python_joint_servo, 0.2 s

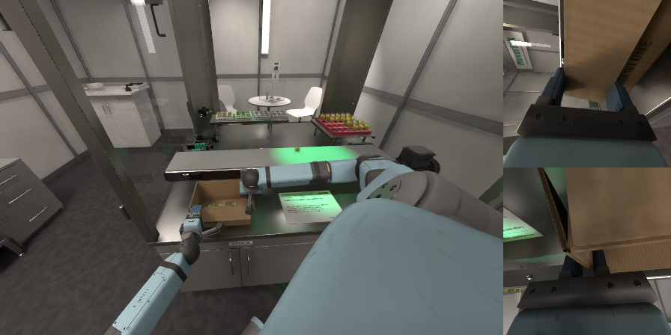R joints 20 69 -42 115 35 -80 88, 499 -500 773, 33 -34 -88, 70 71 -1, 18. L joints 39 -6 -75 70 -36 -27 165, 584 -271 766, 70 -69 -17, -12 12 -98, 66. Torso joints 230. Camera 125 -68 1318, 53 -63 -57, -76 -65 0
right.servo_j([0.357, 1.196, -0.733, 2.003, 0.604, -1.392, 1.530])
right.gripper.move(0.018)
left.servo_j([0.684, -0.108, -1.314, 1.223, -0.623, -0.465, 2.872])
left.gripper.move(0.066)
torso.move(0.230)

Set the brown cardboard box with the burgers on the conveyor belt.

right.servo_j([0.394, 1.241, -0.697, 2.056, 0.676, -1.429, 1.508])
right.gripper.move(0.000)
left.servo_j([0.747, -0.086, -1.337, 1.313, -0.488, -0.549, 2.800])
left.gripper.move(0.056)
